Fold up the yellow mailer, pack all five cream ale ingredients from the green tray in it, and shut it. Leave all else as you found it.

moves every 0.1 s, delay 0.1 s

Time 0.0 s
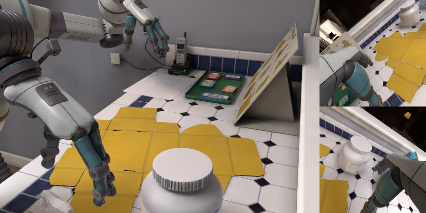C524 R465582361500600500581500441119t521487652i530630654m506630655e370613373 L488567512500600500419500559119t521514652i530370654m506370654e445574622

hold
B495498506
B484493521
B471486540
B462481551
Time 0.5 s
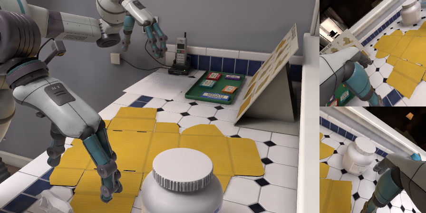C524 R468583370499600501584501446119t521487652i530630654m506630655e371613377 L482568522499600501416499554119t521513652i530370654m506370654e432574630

B461480551
B469485541
B484492523
hold
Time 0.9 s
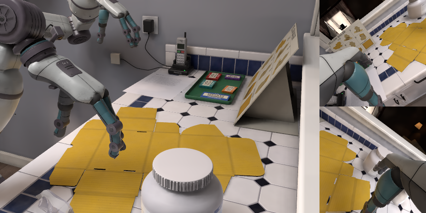C524 R465580391501600499590499457119t521486652i530630654m506630655e371613385 L460566544501600499410501543119t521514652i530370654m506370654e401575644

hold
hold
hold
hold
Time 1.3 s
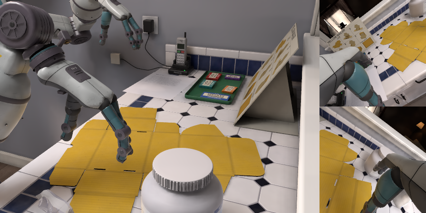C524 R468582390500600500590500456119t521486652i530630654m506630655e371613385 L464567543500600500410500544119t521514652i530370654m506370654e402574644

hold
hold
hold
hold
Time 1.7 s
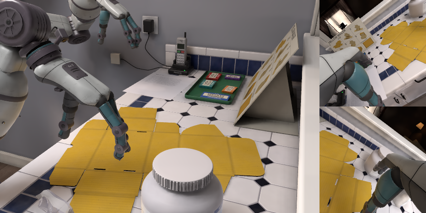C524 R467582390500600500590500456119t521486652i530630654m506630655e371613385 L463567543500600500410500544119t521514652i530370654m506370654e402574644

hold
hold
R501500501499498500500
R505499504498495500500e500495495
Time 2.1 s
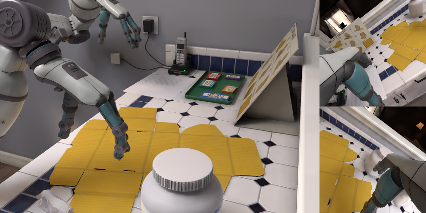C524 R467581390500600499591500458119t521486652i530630654m506630655e371613385 L463567543500600500410500544119t521514652i530370654m506370654e402574644

R508497508497491500500e501490490
R509495511496486501500e501485485
R511495514495482501500e500482481
R512495516495479501500e499477478
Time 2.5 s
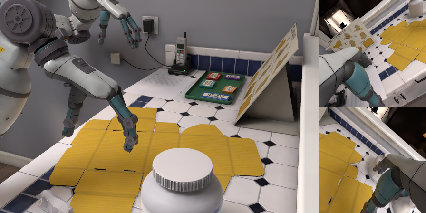C524 R471580394499600493597499475119t521486652i530630654m506630655e371607379 L463567543500600500410500544119t521514652i530370654m506370654e402574644

R512498518495476502500e497474475
R510499517495474502500e496470472
R508502516496474503500e494468471
R505504513498474503500e491466470
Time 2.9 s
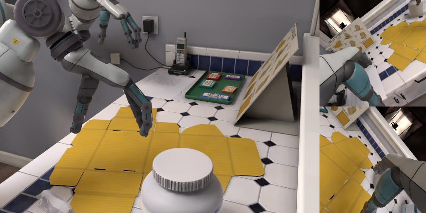C524 R476580402499599483599504516119t521486652i530630654m506630655e370594368 L463567543500600500410500544119t521514652i530370654m506370654e402574644

R502505510500475504500e489464470
R498507505502476504500e486464470
R496507501503478504500e484465472
R495506496505482503500e482466474
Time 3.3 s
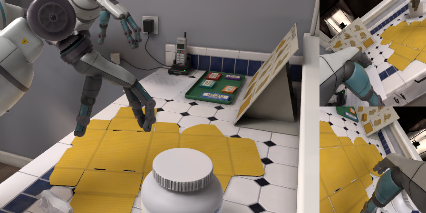C524 R475582404499598482589509545119t521486652i530630654m506630655e365579356 L463567543500600500410500544119t521514652i530370654m506370654e402574644

R494505493507485503500e482467476
R493504490507487502500e481470478
R493503488507490501500e481474481
R494500487508493501500e482476484
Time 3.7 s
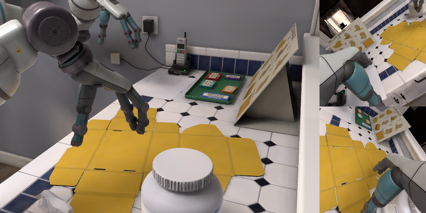C524 R473584401499599490579507561119t521486652i530630654m506630655e358566347 L463567543500600500410500544119t521514652i530370654m506370654e402574644

R495499488507495501500e484480487
R496499489506497500500e487485490
R497499491504498499500e489490492
R498500494503499500500e493493495
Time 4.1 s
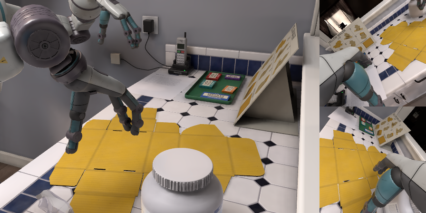C524 R471583397499600498575502566119t521486652i530630654m506630655e352559342 L463567543500600500410500544119t521514652i530370654m506370654e402574644

hold
hold
hold
hold
hold
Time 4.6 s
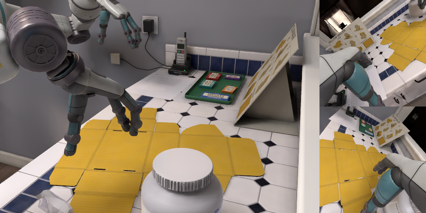C524 R471583396499600499575502566119t521486652i530630654m506630655e351558342 L463567543500600500410500544119t521514652i530370654m506370654e402574644

hold
L501501499
L502502498500501500500
L503503496499502501500e503505497
L504504495499503501500e505508494
L505505493499504501500e506508494
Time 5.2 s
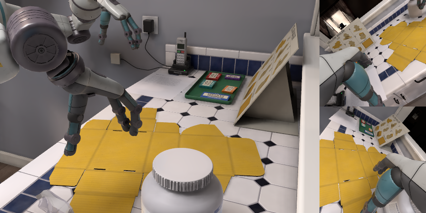C524 R471583396499600499575502566119t521486652i530630654m506630655e351558342 L464568542499600499411499546119t521514652i530370654m506370654e403576643

L506506491499505501500e507507494
R500500500 L507507489499505502500e509508493
L508507487498506501500e510509489
L509508485498507501500e510511489
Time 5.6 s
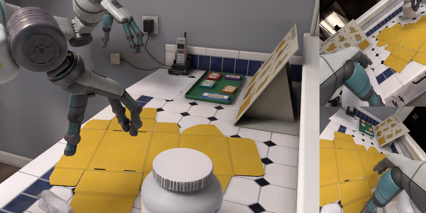C524 R471583396499600499575502566119t521486652i530630654m506630655e352558342 L467570538497600498414498552119t521514652i530370654m506370654e407578640

L509509483498508501500e512511488
L509509481498508501500e513510487
L509509479498509501500e515510485
L509508477499509501500e516509485
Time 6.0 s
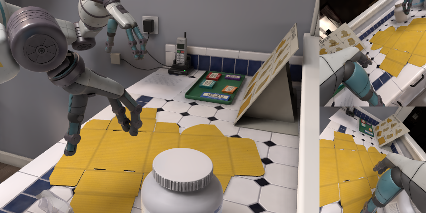C524 R471583396499600499575502566119t521486652i530630654m506630655e352558342 L470574530495600496421498561119t521514652i530370654m506370654e412582634

L509509475499510500500
L510508473499510500500
L509508472499510500500e518505483
L508506471498510499500e517503483
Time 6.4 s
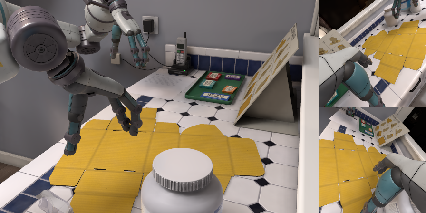C524 R471583396499600499575502566119t521486652i530630654m506630655e352558342 L474578518493600497433498574119t521514652i530370654m506370654e420584626

L508506471499510499500e517502483
L507506471499511499500e518500482
L506505472500510499500e518498483
L506505473500510498500e517497484
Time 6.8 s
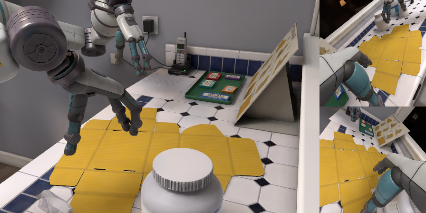C524 R471583396498600499575502566119t521486652i530630654m506630655e352558342 L477581505494600498445498583119t521514652i530370654m506370654e428584618

L505503473500509498500e516496484
L504503475500508498500e514495485
L504503477500508498500e513494486
L503503479500508498500e512495488
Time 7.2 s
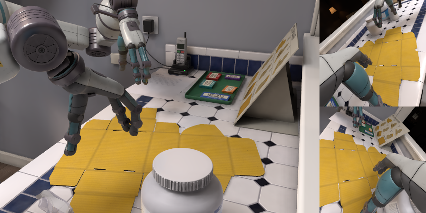C524 R471583396499600499575502566119t521486652i530630654m506630655e352558342 L479582495496600499456499590119t521514652i530370654m506370654e435582611

L503502482501506498500e511495489
L503501485501505498500e509494491
L502501487500505499500e507495493
L501501490500504499500e506496494
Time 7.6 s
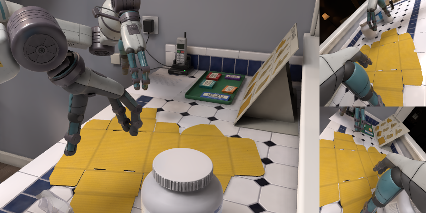C524 R471583396499600499575502566119t521486652i530630654m506630655e352558342 L480583488498600501463498593119t521514652i530370654m506370654e439580607

L501501493e504497496
L501500495500501499500e503498497
hold
hold
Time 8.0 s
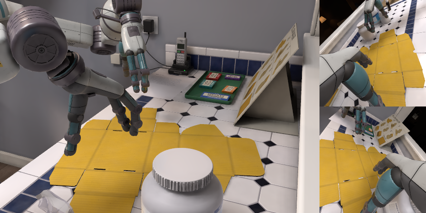C524 R471583396499600499575502566119t521486652i530630654m506630655e352558342 L481583485500600502466498594119t521514652i530370654m506370654e441579605

hold
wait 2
Li499500500m500502500
Li497500500m500524498
Li494500500m500554482
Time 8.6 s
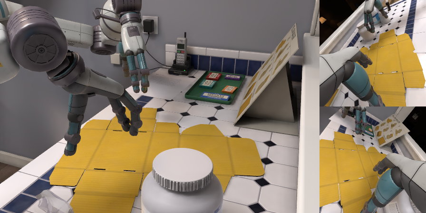C524 R471583396499600499575502566119t521486652i530630654m506630655e352558342 L481583486500600501466499594119t521514652i529370654m506378654e441579605

Li493500499m502565454
Lm503546449
Lm502519465
hold
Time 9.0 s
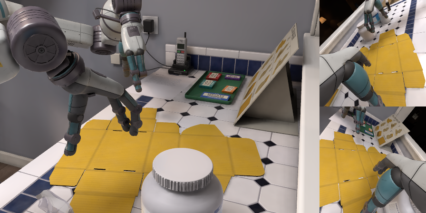C524 R471583396499600499575502566119t521486652i530630654m506630655e352558342 L481583486500600501466499594084t521514652i522374654m508444602e441579605

Lm500502492
Lm500501494
Ri499500500m500498500
Ri497500500m500476498
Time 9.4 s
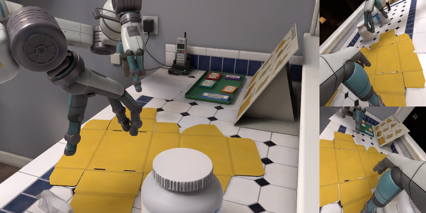C524 R471583396499600499575502566119t521486652i530630654m506630654e352558342 L481583486500600501466499594083t521514652i522374654m508446593e441579605

Ri494500500m500446482
Ri493500499m502434454
Rm503454449
Rm502481465
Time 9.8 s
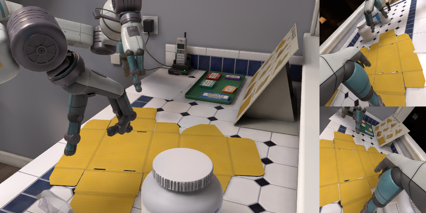C524 R471583396499600499575502566086t521486652i522626654m508559612e352558342 L481583486500600501466499594083t521514652i522374654m508446593e441579605

hold
Rm500498492
Rm500500494
R500512500m500500496 L500512500
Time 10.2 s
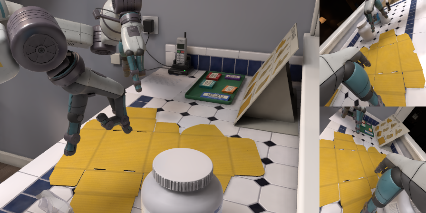C524 R471583396499600499575502566083t521486652i522626654m508554594e352558342 L481583486500600501466499594083t521514652i522374654m508446593e441579605

R501530500501500499500 L501530500499500500500
R501543500 L501543501
R501545499501500499500e491520500 L501545501499500499500
R501545500501500498500e491519500 L500545500498500499500
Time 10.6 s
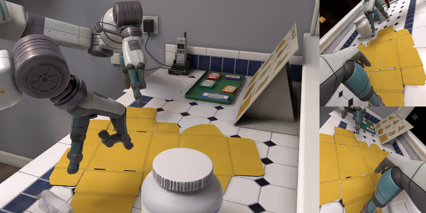C524 R471599396499600500575500566083t521486652i522626654m508554593e349566342 L481598486500600500466500594083t521514652i522374654m508446593e436584609

R501545500e492520501 L500545500
R500536501 L500536501
R500520500 L501520501499500499500
R500509500 L500510501
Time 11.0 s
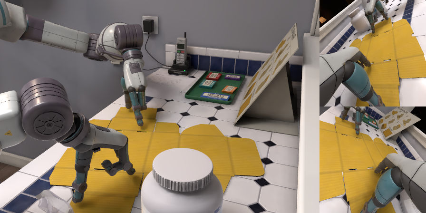C524 R471613396501600501575499566083t521486652i522626654m508554593e347572343 L481613486500600499466501594083t521514652i522374654m508446593e431589612

R499507500 L499506500
R500505500 L499505500
hold
Ri500505498
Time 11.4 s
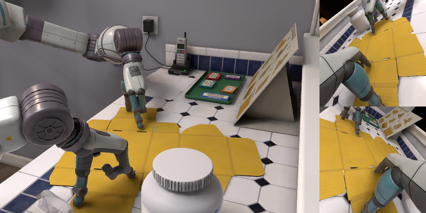C524 R471615396501600500575499566084t521486652i522626654m508554593e347573343 L481614486501600499466502594083t521514652i522374654m508446593e431589612

Lt501500500
Ri500506498 Li500495498
R498503501501501500500i500507498 L503502501500501500500i500494498
R496502504501503500500 L506502503500503500500i500493498
R494502507501505499500t502500500i500502499 L510502505499505500500t501500500
